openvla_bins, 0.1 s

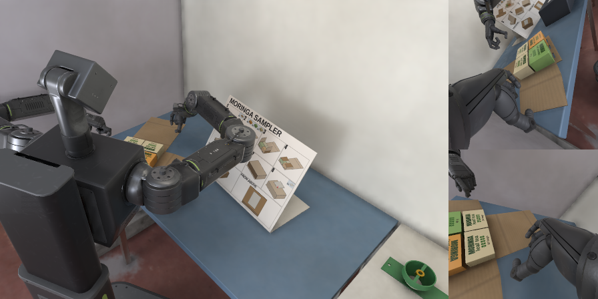R -204 -83 1411, -35 85 39, -41 -52 75, 31, tips 13 9 93, 13 69 92, 5 37 62, -9 33 56, -18 32 50. L -506 -46 1439, 10 78 62, -99 11 3, 32, tips 13 -9 91, 13 -70 91, 5 -37 62, -8 -33 56, -17 -33 50. Base. Camera 1709, 4 -79 -62

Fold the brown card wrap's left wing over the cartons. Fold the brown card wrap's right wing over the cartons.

130 136 124 135 118 120 92 128 124 127 128 132 128 128 128 130 128 129 129 128 128 129 128 128 128 128 128 128 101 128 128 128 128 128 128 128 128 128 128 128 128 128 128 128 128 128 128
